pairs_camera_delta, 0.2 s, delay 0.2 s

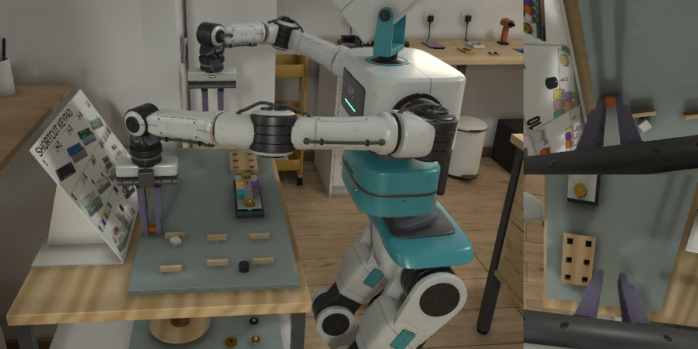R -138 -137 1525, -1 91 42, -100 2 -8, 26. L -251 121 1221, -1 91 42, 100 -3 9, 18. Base. Camera 653, 1 -91 -42

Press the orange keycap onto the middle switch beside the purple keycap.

R: position x=+0 y=+0 z=+0 rotation rx=+0.1 ry=+0.0 rz=+0.0 | L: position x=+14 y=-21 z=+0 grip=-5 | base forward=+0 left=+0 turn_left=+0.0
